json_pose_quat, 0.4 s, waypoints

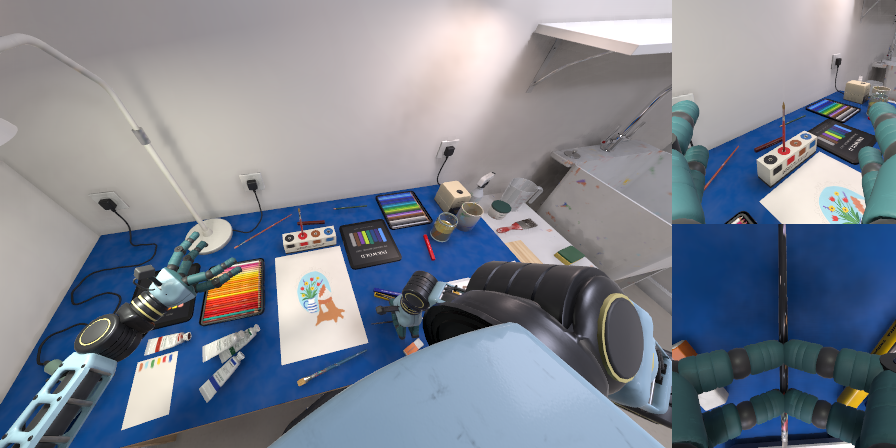R 195 -337 18, 0 1 -100, 88 -47 -1, 0, tips 19 -6 108, 19 6 109, -19 6 109, -19 -6 108. L 521 25 295, 38 -93 0, -93 -38 0, 112, tips 19 66 131, 19 -66 131, -19 -66 131, -19 66 131. Base. Head -34 49. Camera 116 -44 740, 54 -37 -75, -56 -83 0
{"right": {"position": [0.195, -0.337, 0.018], "rotation": [0.006, -0.857, -0.515, -0.001], "gripper": 0.000, "thumb": [0.019, -0.006, 0.108], "index": [0.019, 0.006, 0.109], "middle": [-0.019, 0.006, 0.109], "ring": [-0.019, -0.006, 0.108]}, "left": {"position": [0.521, 0.025, 0.295], "rotation": [0.394, 0.587, -0.396, 0.585], "gripper": 0.112, "thumb": [0.019, 0.066, 0.131], "index": [0.019, -0.066, 0.131], "middle": [-0.019, -0.066, 0.131], "ring": [-0.019, 0.066, 0.131]}, "base": [0.000, 0.000, 0.000], "head": [-0.599, 0.852]}

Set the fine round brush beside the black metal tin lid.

{"right": {"position": [0.245, -0.405, 0.020], "rotation": [0.004, -0.956, -0.294, -0.002], "thumb": [0.019, -0.005, 0.107], "index": [0.019, 0.003, 0.106], "middle": [-0.019, 0.003, 0.106], "ring": [-0.019, -0.004, 0.106]}}
